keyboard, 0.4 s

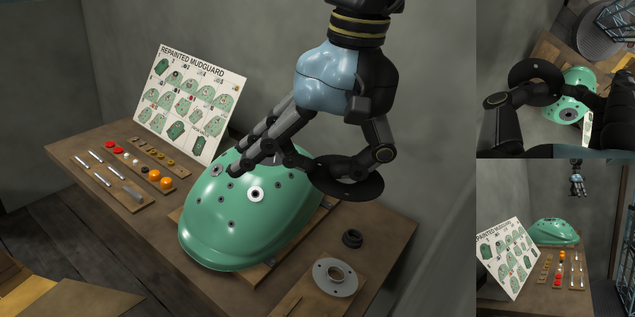R 131 266 364, 0 100 0, -98 0 19, 18, tips 0 -24 157, 30 113 167, 0 18 159, -30 113 167. Base. Camera 626, 4 57 82, 100 -7 0

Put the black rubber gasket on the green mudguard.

> d6 f13 w3 x3
